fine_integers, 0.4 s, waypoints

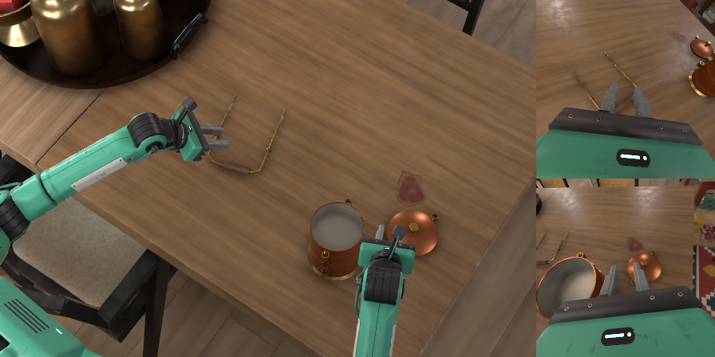R 710 -397 936, 80 20 -57, 24 -97 1, 28. L 786 56 911, 58 -51 -64, -66 -75 0, 30. Camera -92 -575 2714, 40 24 -88, 43 -90 -4
71043,-39692,93595,-26686,-3309,-14036,2775,78555,5604,91111,24371,-9137,11376,3023

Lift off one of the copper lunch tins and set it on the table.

66872,-35267,97246,-26793,-3018,-13987,2775,78552,5586,91116,24369,-9140,11381,3023
